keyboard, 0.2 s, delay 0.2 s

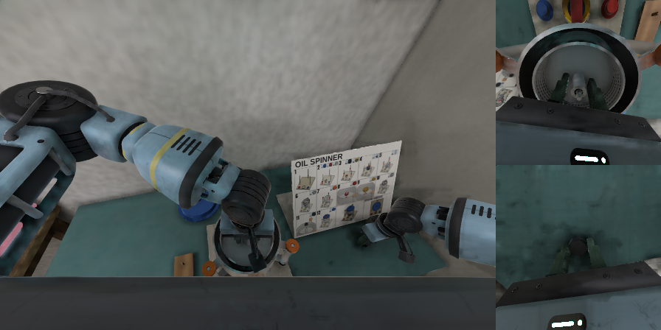R 421 620 198, -1 100 0, -98 -1 -21, 32. L -2 453 150, 0 100 -1, -100 0 2, 35. Base. Camera 636, 0 74 67, 100 0 0

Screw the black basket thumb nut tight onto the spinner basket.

R> a5 r33 s2 q10 x10 L> r21 w1
